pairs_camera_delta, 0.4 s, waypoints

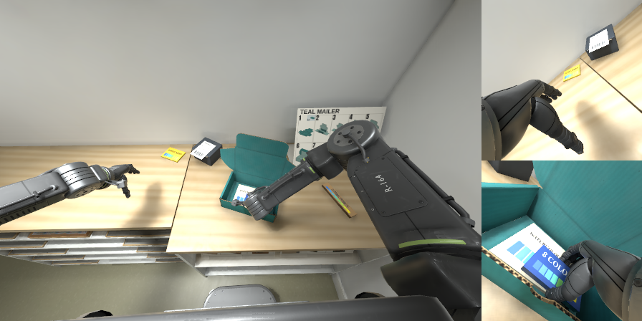R 70 177 683, 0 65 76, 30 -72 62, 51, tips 13 6 105, 18 70 105, 3 70 105, -10 70 102, -23 74 92. L -396 82 586, -1 63 78, 11 77 -62, 81, tips 12 11 103, 17 -88 104, 3 -90 105, -11 -90 102, -23 -88 85. Base. Head -3 48. Camera 1514, 0 -67 -74

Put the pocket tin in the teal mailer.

R: position x=+2 y=+0 z=+0 grip=+2 thumb thumb_x=+0 thumb_y=-1 thumb_z=+0 index index_x=+0 index_y=+2 index_z=+0 middle middle_x=+0 middle_y=+2 middle_z=+0 ring ring_x=+0 ring_y=+2 ring_z=+0 little little_x=+0 little_y=+2 little_z=+0 | L: position x=+1 y=-1 z=+0 rotation rx=+0.0 ry=+0.0 rz=+0.1 thumb thumb_x=+0 thumb_y=+0 thumb_z=+0 index index_x=+0 index_y=+0 index_z=-1 ring ring_x=+0 ring_y=+0 ring_z=-1 | base forward=+0 left=+0 turn_left=+0.0 | head pan=-0.2 tilt=+0.0
